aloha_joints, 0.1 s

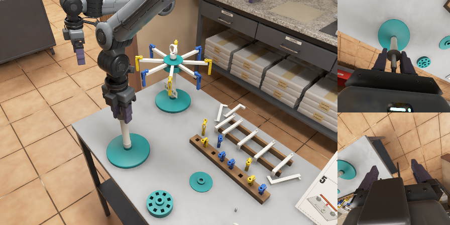R joints 29 -2 -3 74 -2 -98 6, 608 -210 1024, 9 0 -100, 0 -100 0, 94. L joints 94 15 -139 78 -43 13 -169, 536 170 985, 0 0 -100, -57 82 0, 37. Torso joints 699. Base. Camera 643 820 1594, -28 -68 -68, -92 39 0
[1.645, 0.262, -2.420, 1.364, -0.758, 0.225, -2.944, 0.39, 0.502, -0.027, -0.057, 1.298, -0.035, -1.707, 0.097, 1.00, 0.699, 0.000, 0.000, 0.000]

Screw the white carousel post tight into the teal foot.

[1.646, 0.258, -2.423, 1.362, -0.759, 0.228, -2.953, 0.51, 0.502, -0.027, -0.057, 1.298, -0.035, -1.707, 0.097, 1.00, 0.699, 0.000, 0.000, 0.000]
